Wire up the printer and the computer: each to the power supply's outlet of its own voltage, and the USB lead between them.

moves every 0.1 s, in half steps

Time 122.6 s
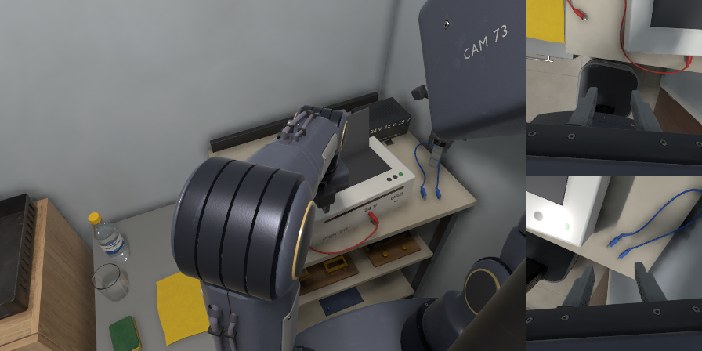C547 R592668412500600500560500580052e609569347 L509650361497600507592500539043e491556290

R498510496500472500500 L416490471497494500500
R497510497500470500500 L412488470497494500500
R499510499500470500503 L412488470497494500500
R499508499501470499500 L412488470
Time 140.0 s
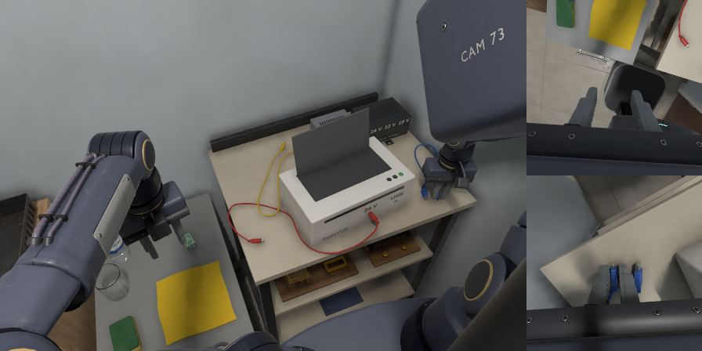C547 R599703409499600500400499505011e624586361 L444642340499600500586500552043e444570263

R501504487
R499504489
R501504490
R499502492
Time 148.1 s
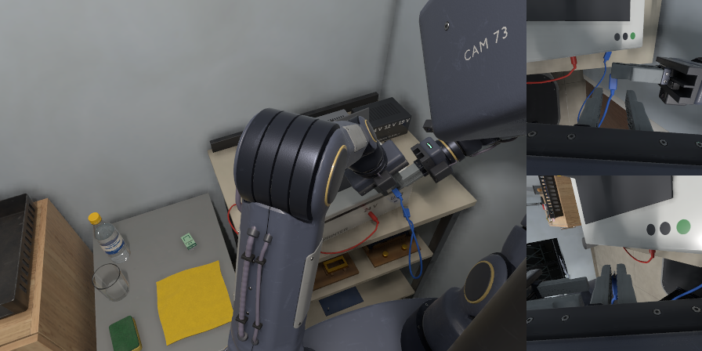C547 R559668391419555477552584516007e619578354 L557659384549584524581446523029e501563313

hold
hold
hold
L500500497500500500503
L501502499
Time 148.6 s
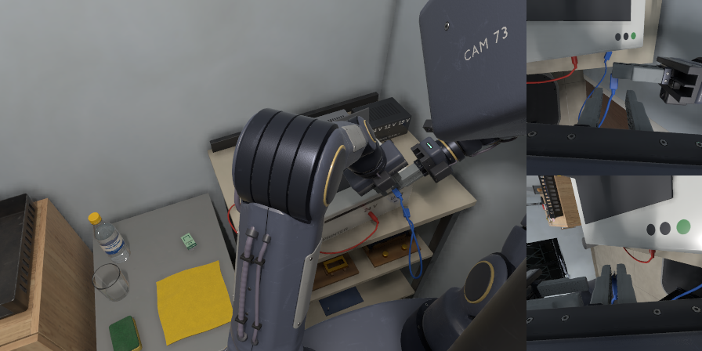C547 R559668391419555477552584516007e619578354 L556659383549584524581446523029e500563312

L501504499
L503506500
L503508500500500500495
L506508500500500500494
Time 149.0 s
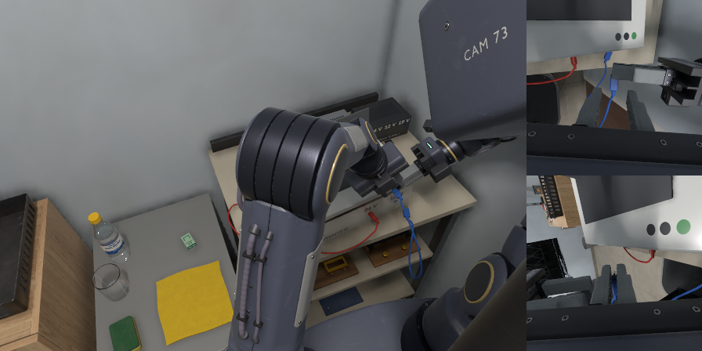C547 R559668391419555477552584516007e619578354 L557660384549584524581446523032e501563314

L504508498
L504508498
L503510500
L504510501
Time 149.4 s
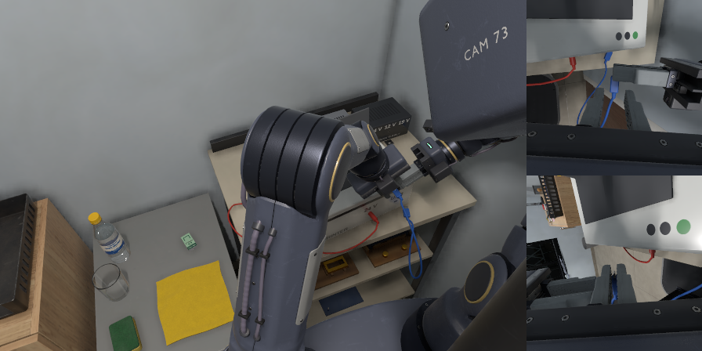C547 R559668391419555477552584516007e619578354 L558663384549584524581446523026e502564315

L506508500
L506508500501500499503
L506508500
L504510501
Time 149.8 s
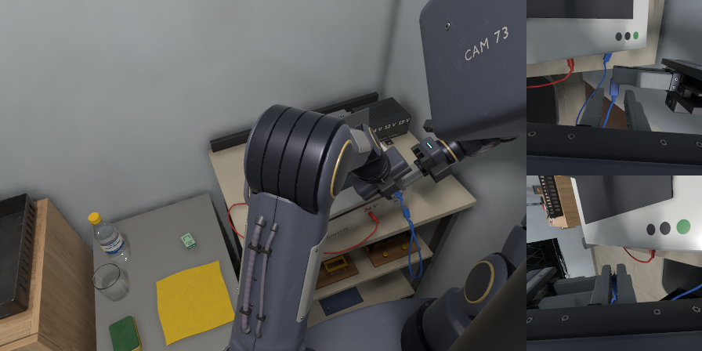C547 R559668391419555477552584516007e619578354 L560665385549584524581446523026e503565317

L506508500
L506508500500500500495
L504508501
L504510501
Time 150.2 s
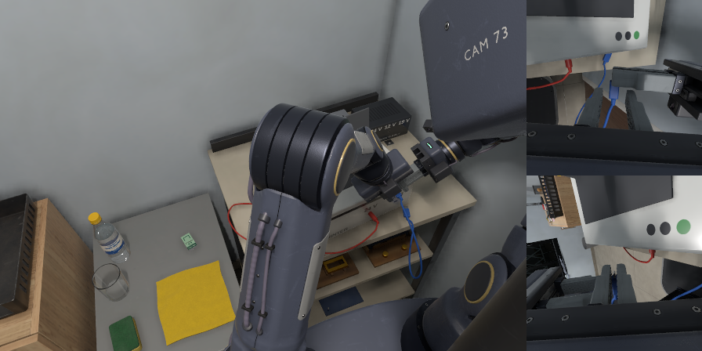C547 R559668391419555477552584516007e619578354 L561667385549584524581446523029e504566319

L503510500500500500505
L504508498
L506506500
L504506501
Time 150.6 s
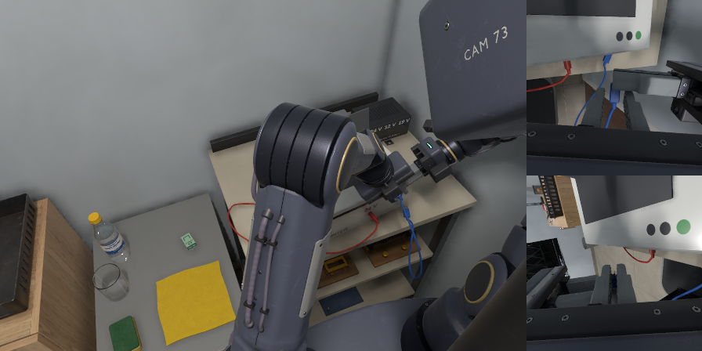C547 R559668391419555477552584516007e619578354 L562669385549584524581446523024e505567320

hold
L500500497
hold
hold
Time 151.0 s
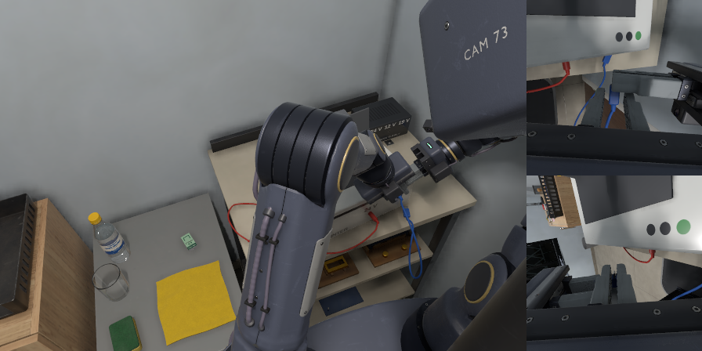C547 R559668391419555477552584516007e619578354 L563669386549584524581446523024e505568321

hold
hold
L497498497501500501476
hold
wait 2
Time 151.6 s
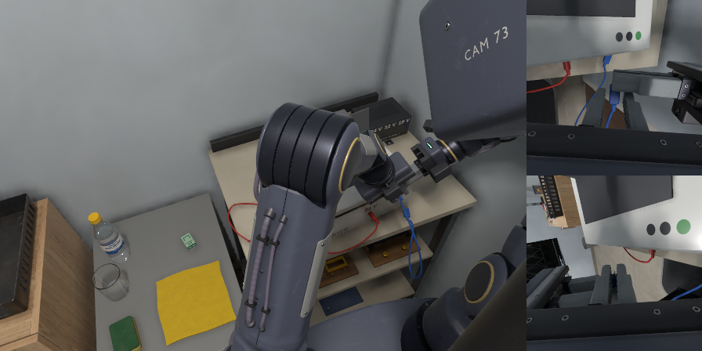C547 R559668391419555477552584516007e619578354 L562669386549584524581446523016e506567320

hold
L500500497
hold
hold
R498498496500500500518
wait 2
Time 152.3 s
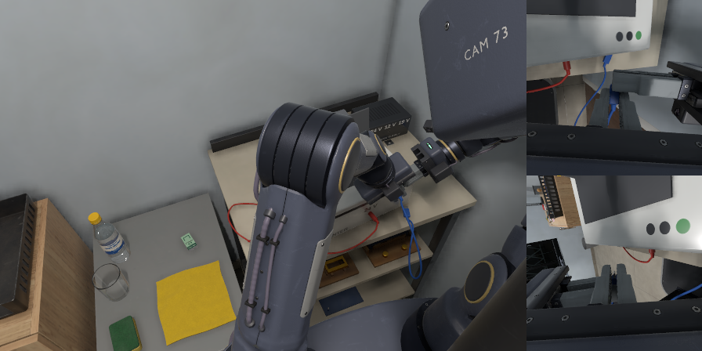C547 R560668390419555477552584516012e620578353 L563669386549584524581446523012e506567320

hold
L499498499
hold
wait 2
R503496500
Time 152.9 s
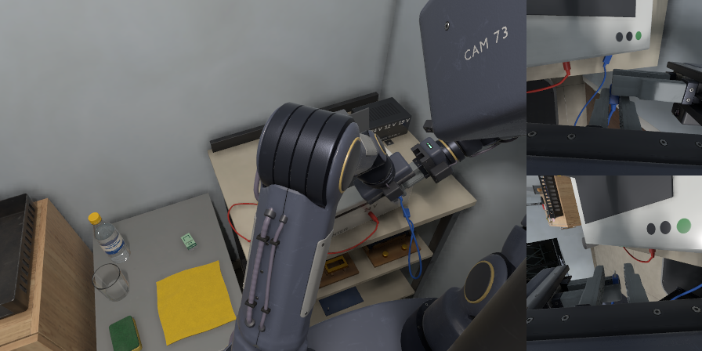C547 R559668390419555477552584516025e619578353 L563669386549584524581446523012e506567320

R507492504500500500505
R516488506
R519484506500500500504
R522482506
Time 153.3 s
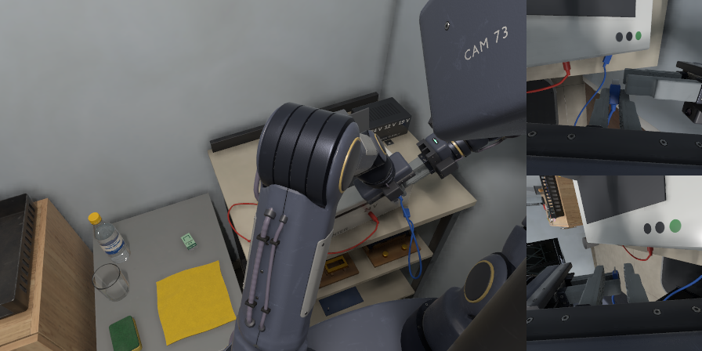C547 R563666392419555477552584516028e620577353 L563669386549584524581446523012e506567320

R522482509500500500505
R523482510
R522482509
R517484505
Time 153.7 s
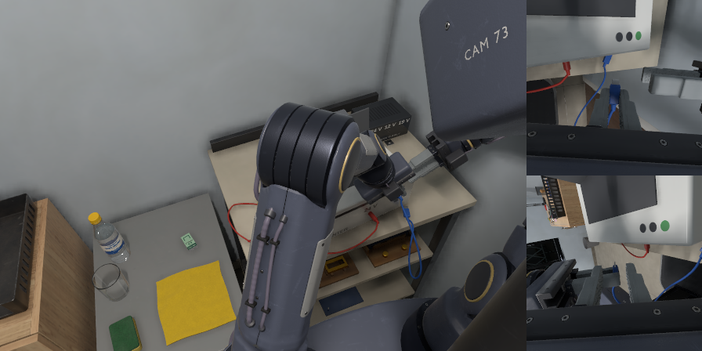C547 R568662394419555477552584515030e620577351 L563669386549584524581446523012e506567320

R511488502
hold
hold
R499498499500500500504
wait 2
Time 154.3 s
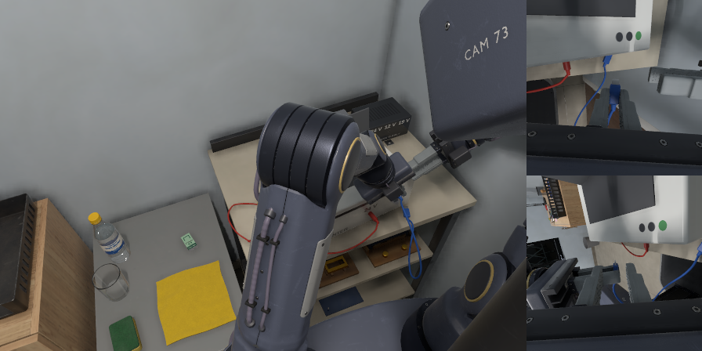C547 R569662395419554477552584515030e620576351 L563669386549584524581446523012e506567320

hold
hold
R498498496500500500497
hold
hold
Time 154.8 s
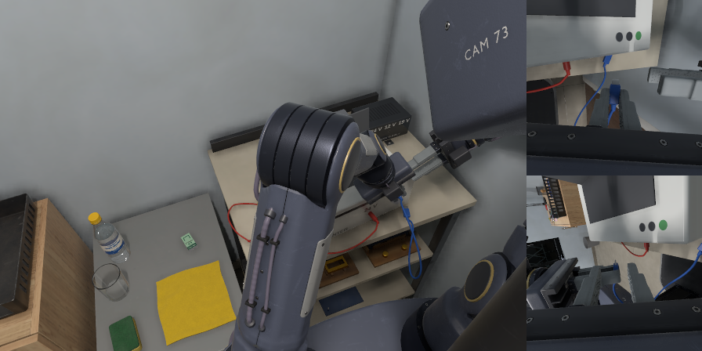C547 R569661395419554477552584515031e620576351 L563669386549584524581446523012e506567320

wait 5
R497498497
hold
hold
hold
R501498499503498497500 L496498496
R501500499502494494500 L491498495
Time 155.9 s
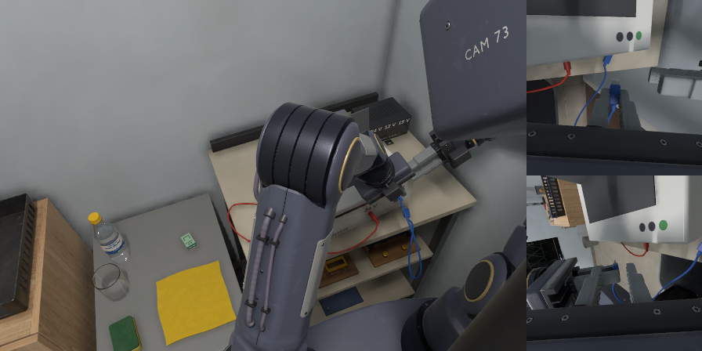C547 R569661395420556477553583517031e620576351 L562669386549584524581446523012e505567320

R504500498505488488500 L484498494500498500500
R508500497508482485500 L480496493499498501500
R511498496510480482500 L475494492500498503500
R511500496512478481500 L474494490499498504500
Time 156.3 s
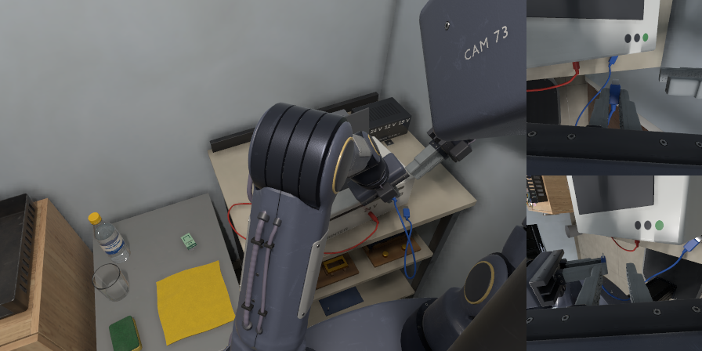C547 R571662395430565471559576528031e618575351 L558669384547585525581447524012e504566319

R513500498513478479500 L473496492499496504500
R511500499510478480500 L473496492
R510498498510478480500 L471496490500498503500
R510498498510478480500 L468496491502498504500
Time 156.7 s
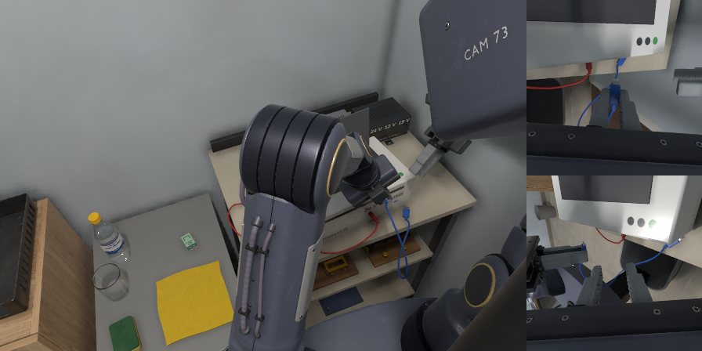C547 R573662395445576466563565543031e616574350 L553668383545586525582449526012e502565317

R513498498512478481500 L471498490500498506500
R514500499512478481500 L472498489499498504500
R511502499513476485500 L474496490499496504500
R510502498513474488504 L471496490
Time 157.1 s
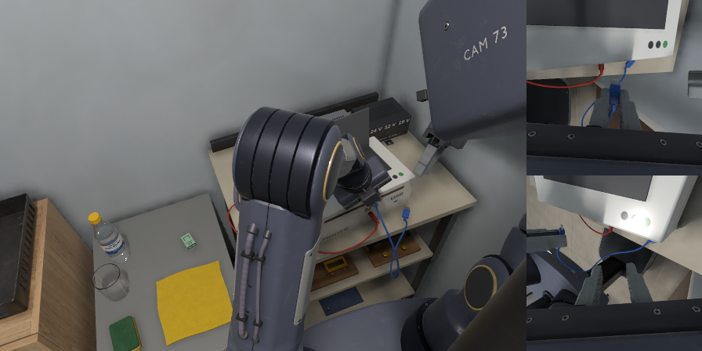C547 R576662395460585465562553558031e613572350 L547668382542587526583452528012e500563314

R510502498514474494500 L474496490500498503500
R507502498512474495500 L477496493500498503500
R507504498514472496500 L484498494
R507504498514472496500 L488498495
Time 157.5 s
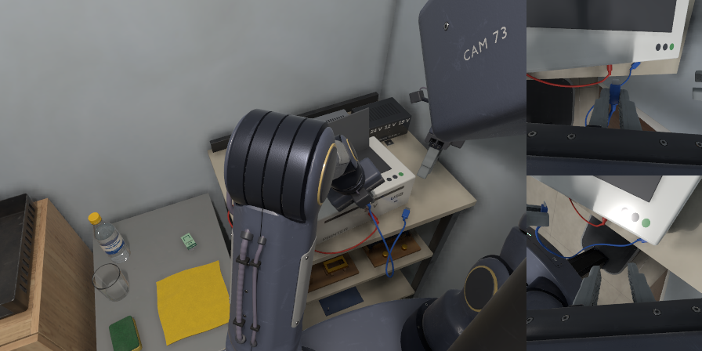C547 R578663395470589467551545574035e612571349 L543668380540588526584453529012e498562312

R507504498514472496500 L493498496
R507504498514472496500
R507504498514472496500
R508502499514472496500
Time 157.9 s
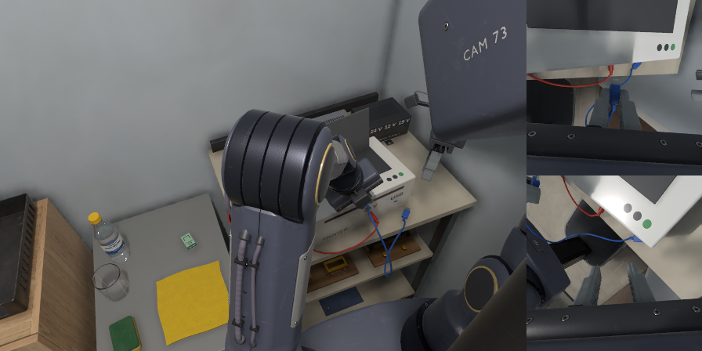C547 R580664395478593470535536586035e612571348 L543668380540588526584453529012e498562312

R508502499514472496500
R508504499514474496500
R506504500514472496500
R506504500514472496500
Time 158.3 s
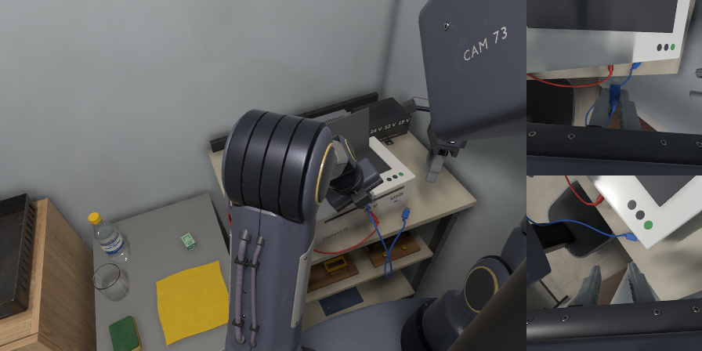C547 R582665396486596476518526595035e612570346 L543668380540588526584453529012e498562312

R506502500514472496500
R507502501514472496504
R507504501514472496500
R507504501514472496500
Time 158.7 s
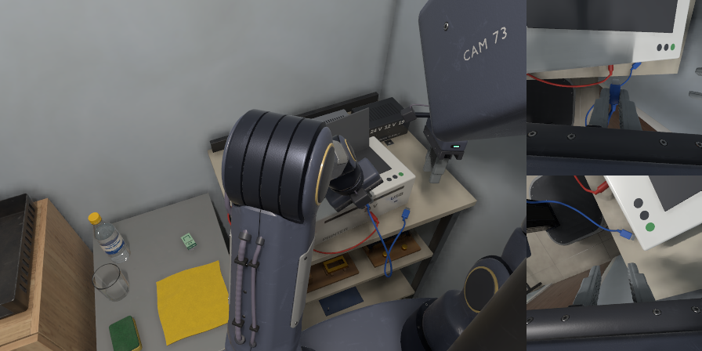C547 R583666397492598483499517599035e612568344 L543668380540588526584453529012e498562312

R508502499514472496500
R508502499514472496500
R506502500514474496500
R504502501514472496500
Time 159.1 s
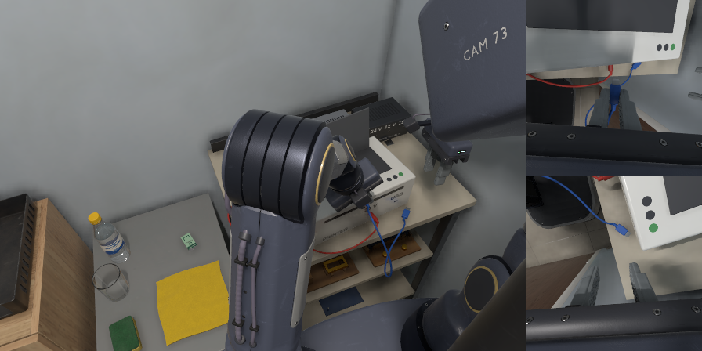C547 R585667397497600492480507598039e612567341 L543668380540588526584453529012e498562312

R504502501514474496500
R504502501513476498500
R503502500510482498503
R503500500507488498500
